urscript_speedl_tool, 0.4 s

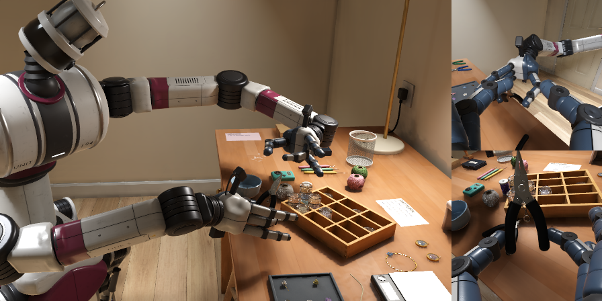R 81 491 811, 70 36 62, 65 5 -76, 45, tips 0 -32 145, 23 78 145, 0 30 146, -23 78 145. L 124 398 908, -61 -5 -79, -79 1 61, 31, tips 0 25 145, 23 -101 131, 0 -24 147, -23 -103 129. Camera 576, 0 39 92, 100 0 0

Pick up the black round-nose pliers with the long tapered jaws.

speedl(in_tool([0.031, 0.004, -0.001, 0.20, 0.36, -0.09]), a=5) # right
rq_move(194) # right
set_thumb([0.000, 0.000, 0.000]) # right
set_index([0.000, 0.000, 0.000]) # right
set_middle([0.000, 0.000, 0.000]) # right
set_ring([0.000, 0.000, 0.000]) # right
speedl(in_tool([-0.015, -0.036, 0.011, 0.00, 0.02, 0.01]), a=5) # left
rq_move(192) # left
set_thumb([0.000, 0.000, 0.000]) # left
set_index([0.000, 0.000, 0.000]) # left
set_middle([0.000, 0.000, 0.000]) # left
set_ring([0.000, 0.000, 0.000]) # left
